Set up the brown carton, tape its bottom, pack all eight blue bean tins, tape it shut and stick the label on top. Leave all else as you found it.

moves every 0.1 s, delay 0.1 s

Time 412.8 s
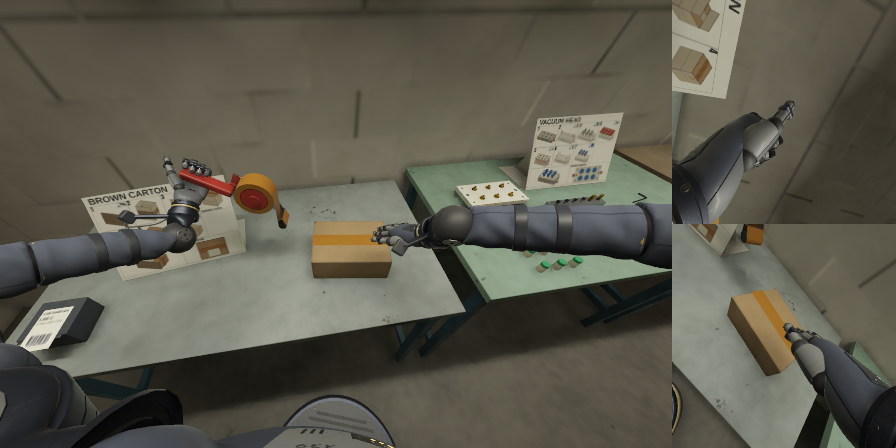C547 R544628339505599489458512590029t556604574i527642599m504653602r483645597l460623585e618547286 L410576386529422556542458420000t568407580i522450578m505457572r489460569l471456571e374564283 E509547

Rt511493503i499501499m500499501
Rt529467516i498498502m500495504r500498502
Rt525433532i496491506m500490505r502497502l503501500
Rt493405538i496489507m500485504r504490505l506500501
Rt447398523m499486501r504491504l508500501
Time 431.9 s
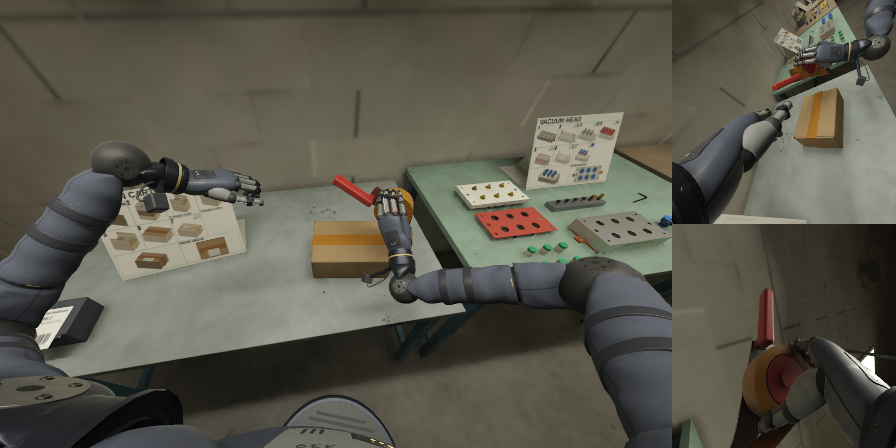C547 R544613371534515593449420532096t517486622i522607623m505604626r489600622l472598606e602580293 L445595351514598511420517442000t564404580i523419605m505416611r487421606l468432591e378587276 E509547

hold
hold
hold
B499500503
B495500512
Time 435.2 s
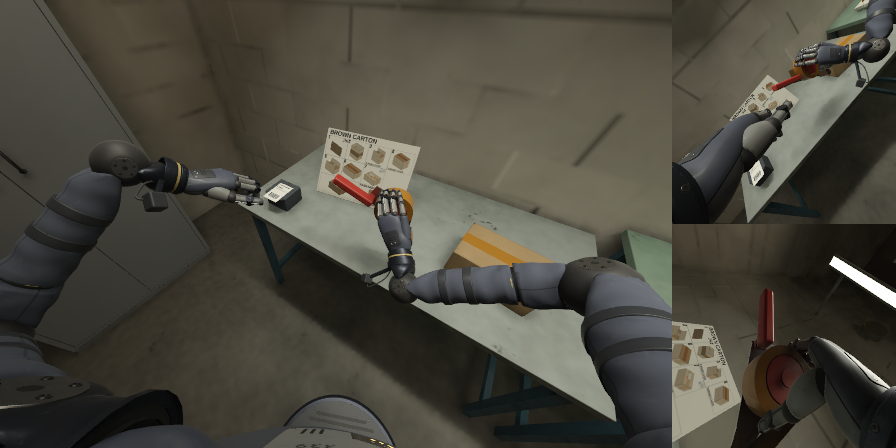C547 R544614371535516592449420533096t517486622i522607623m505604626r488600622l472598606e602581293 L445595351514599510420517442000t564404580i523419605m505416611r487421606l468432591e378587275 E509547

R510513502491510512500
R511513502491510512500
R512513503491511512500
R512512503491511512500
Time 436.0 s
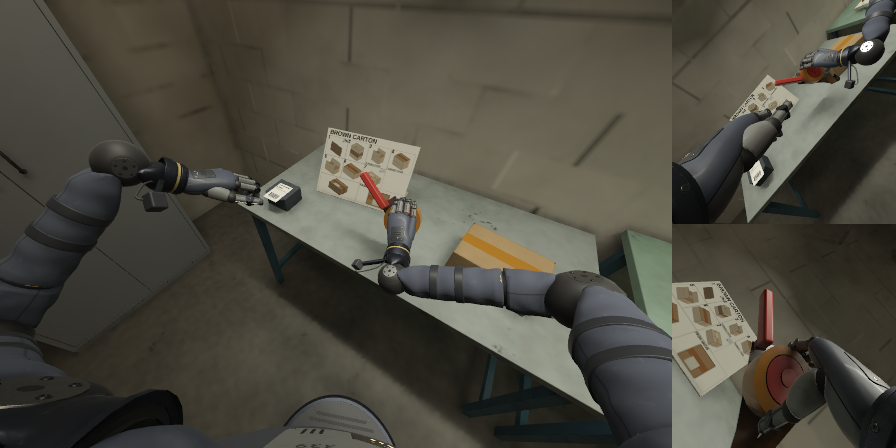C547 R554627373547552571492423563096t517486622i522607623m505604626r488600622l472598606e600588291 L445595351514599510420517442000t564404580i523419605m505416611r487421606l468432591e378587275 E509547

R511513503491510512500
R511513503491510512500
R512513503491510512500
R513513504491510512500
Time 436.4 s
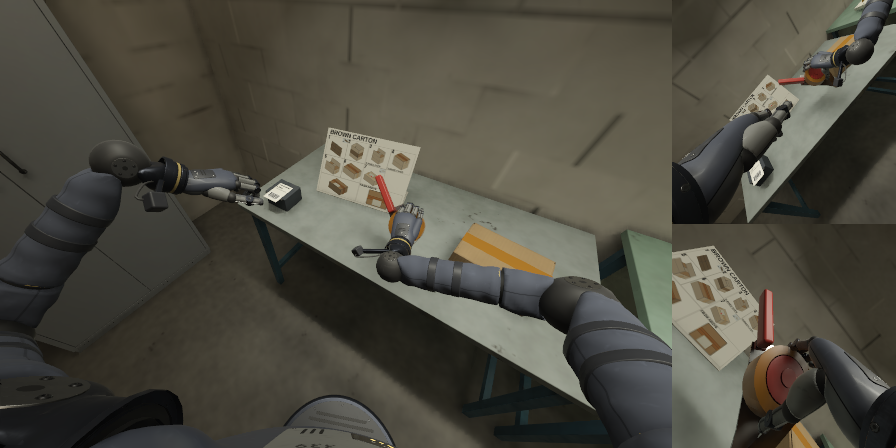C547 R559634374545570555515434573096t517486622i522606623m505604626r488600622l472598606e599590290 L445595351514599510420517442000t564404580i523419605m505416611r487421606l468432591e378587276 E509547

R513513503491510512500e498500501
R512512504491511512500
R512512504491511512500
R513514503491510512500
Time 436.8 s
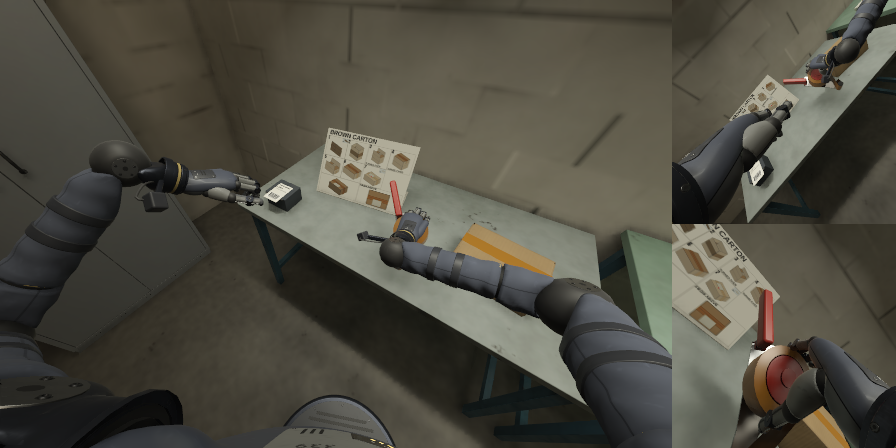C547 R564641376538585537538449577096t517486622i522606623m504604626r488600622l472598606e598591291 L445595351514599510420517442000t564404580i523419605m505416611r487421606l468432591e378587275 E509547

R513513503491510512500
R513514503491510512500
R513514504491510512500
R513514504491510512500
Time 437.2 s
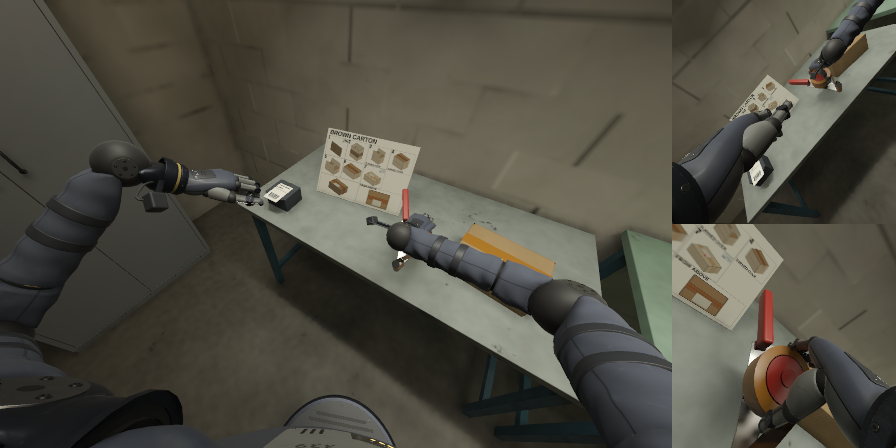C547 R569649377526595519558469576096t517486622i522606623m504604626r488600622l472598606e597593291 L445595351514599510420517442000t564404580i523419605m505416611r487421606l468432591e378587275 E509547

R513513504491510512500
R513513503491510512500
R514513503491510512500
R513513503492510511500
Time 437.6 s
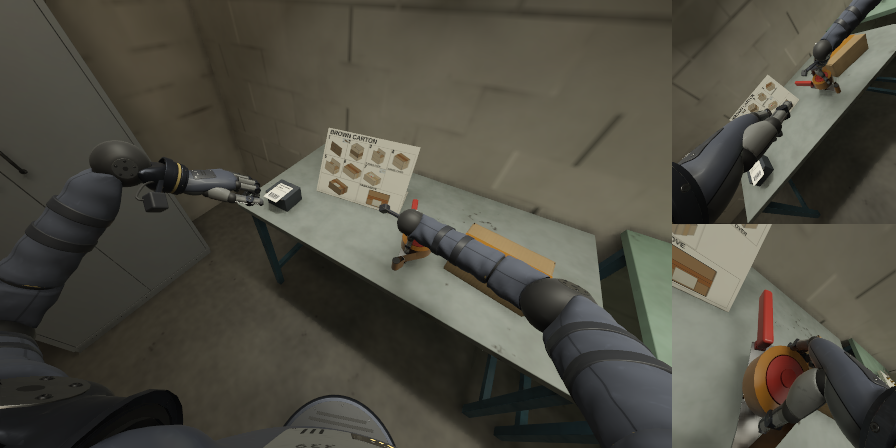C547 R574656378510600502572492569096t517486622i522606623m504604626r488600622l472598606e594593292 L445595351514599510420517442000t564404580i523419605m505416611r487421606l468432591e378587275 E509547

R508507502495506507500
R502501501
hold
hold
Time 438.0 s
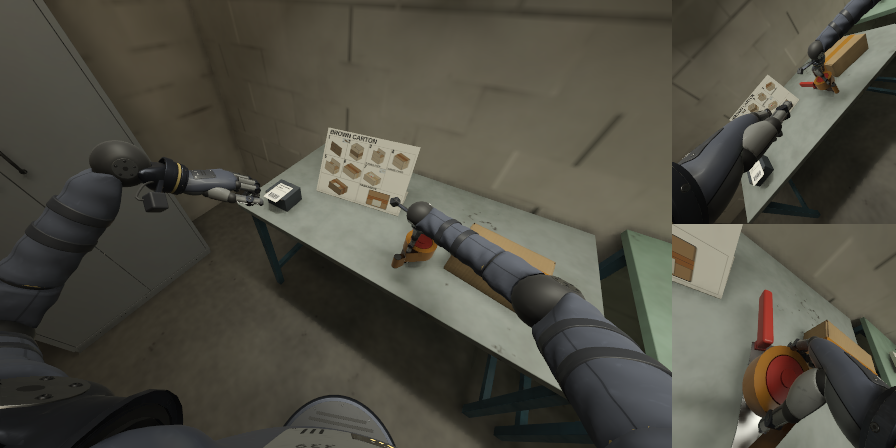C547 R578660378498600493579506562096t517486622i522606623m504604626r488600622l472598606e591593293 L445595351514599510420517442000t564404580i523419605m505416611r487421606l468432591e378587275 E509547

hold
hold
R501497500
hold
hold
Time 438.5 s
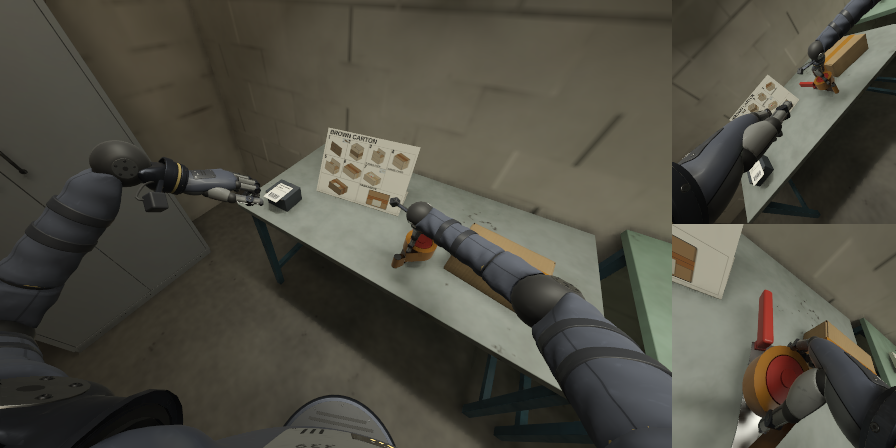C547 R578660378499600493578505562096t517486622i522606623m504604626r488600622l472598606e591593293 L445595351514599510420517442000t564404580i523419605m505416611r487421606l468432591e378587275 E509547

R500498500
hold
hold
R500503500
R500509500
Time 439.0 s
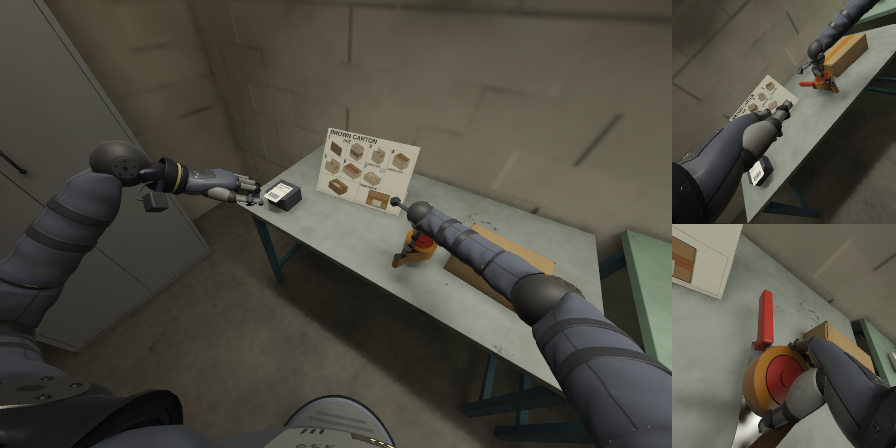C547 R578660379499600493578505562096t517486622i522606623m504604626r488600622l472598606e591593293 L445595351514599510420517442000t564404580i523419605m505416611r487421606l468432591e378587275 E509547

R500516499e495503501
R500519500501501500500
R500519500
R500517500
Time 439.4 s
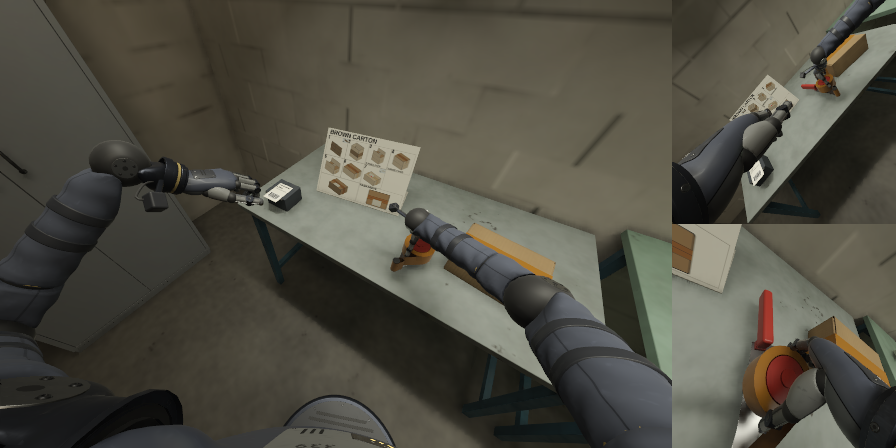C547 R578667379498600494579505561096t517486622i522606623m504604626r488600622l472598606e588595294 L445595351514599510420517442000t564404580i523419605m505416611r487421606l468432591e378587275 E509547

R500513499
R500509499
R499504500
hold
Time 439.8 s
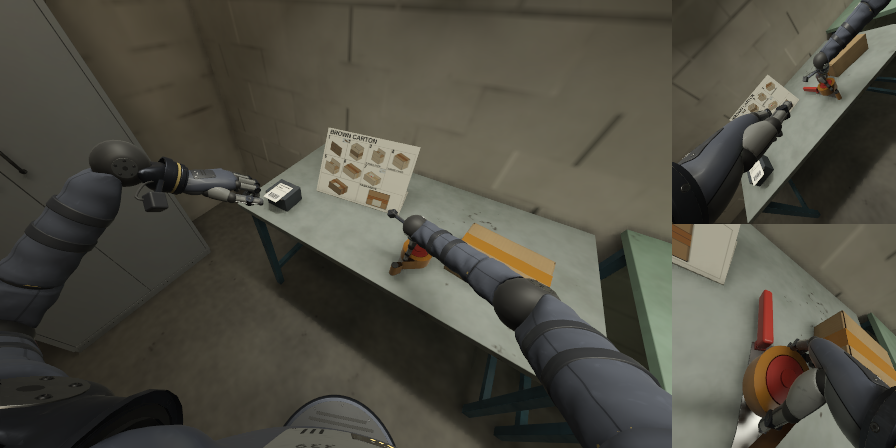C547 R578673379498600494579505561096t517486622i522606623m504604626r488600622l472598606e585597294 L445595351514599510420517442000t564404580i523419605m505416611r487421606l468432591e378587275 E509547

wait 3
Rt497522504i497480505m501485501r502494501
Rt498507502i499493502m500495501r501498500l500501500
Rt500499500i500500499m500501500r500501500
Rt500499500i500501499m500502499r500502500l500502499
R500499499t501500500i500503498m500504498r500503500l500503499
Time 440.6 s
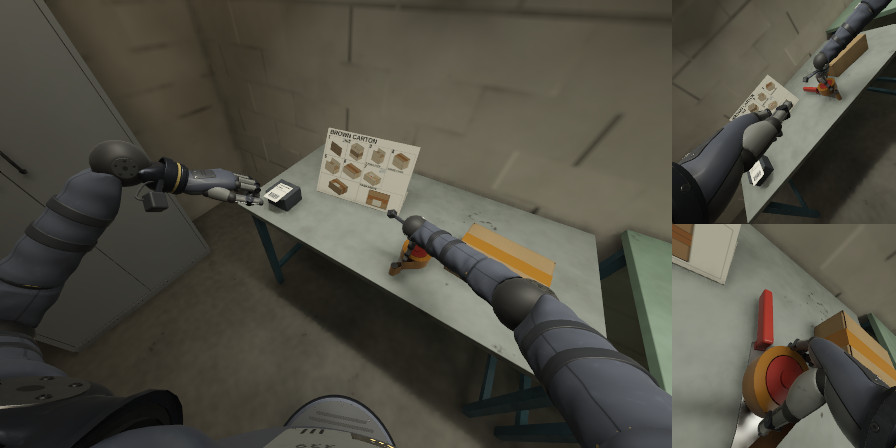C547 R578673379499600494579505561096t516482621i522607623m504604626r488600622l472599605e584597294 L445595351514599510420517442000t564404580i523419605m505416611r487421606l468432591e378587275 E509547

Rt500499500i500505498m500504498r500505500l500503498
Rt500492495i499513491m500512492r500511495l500515489
Rt503483488i499516489m500516489r500520488l499520485
Rt500487491r500517489
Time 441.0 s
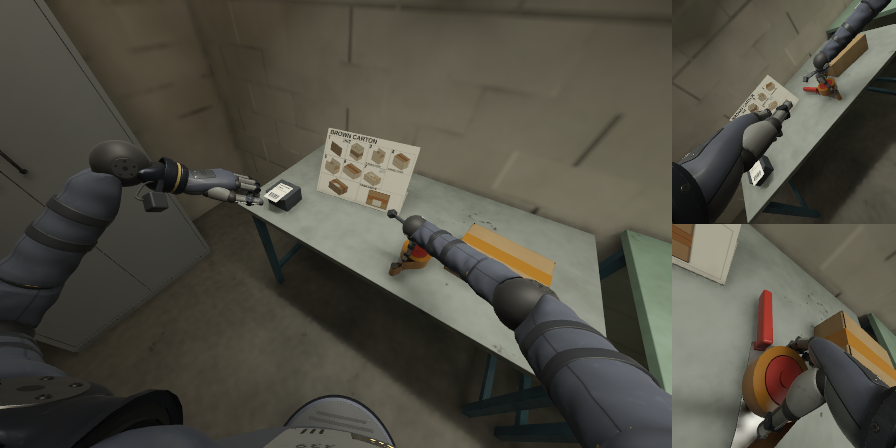C547 R578673379499600494579505561096t517480620i522614619m504611623r488607621l473602603e585597294 L445595351514598510420517442000t564404580i523419605m505416611r487421606l468432591e379587276 E509547

Rt496495495i500505497
R500498500t496500499i500499501r500504497l499503497
R500487500
R500474500r500501499
